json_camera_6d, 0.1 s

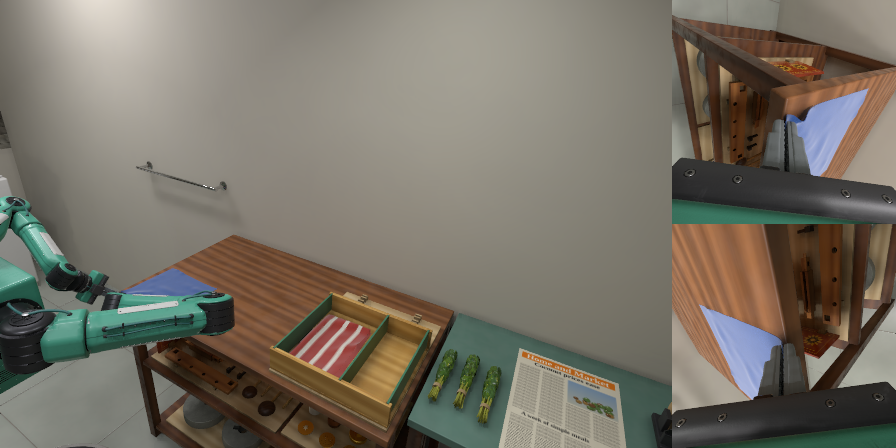R -633 330 1372, 19 38 90, -40 87 -28, 2. L -842 273 1479, 43 46 78, 40 -87 29, 2. Base. Camera 912, 5 -91 -41
{"right": {"position": [-0.633, 0.330, 1.372], "rotation": [0.898, 0.303, -0.320, -0.395, 0.875, -0.281], "gripper": 0.002}, "left": {"position": [-0.842, 0.273, 1.479], "rotation": [-0.811, -0.181, 0.556, 0.396, -0.870, 0.293], "gripper": 0.002}, "base": [0.000, 0.000, 0.000]}

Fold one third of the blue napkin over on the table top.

{"right": {"position": [-0.631, 0.328, 1.371], "rotation": [0.895, 0.308, -0.322, -0.411, 0.851, -0.327], "gripper": 0.000}, "left": {"position": [-0.840, 0.266, 1.478], "rotation": [-0.813, -0.185, 0.552, 0.411, -0.853, 0.321], "gripper": 0.005}, "base": [0.000, 0.000, 0.000]}
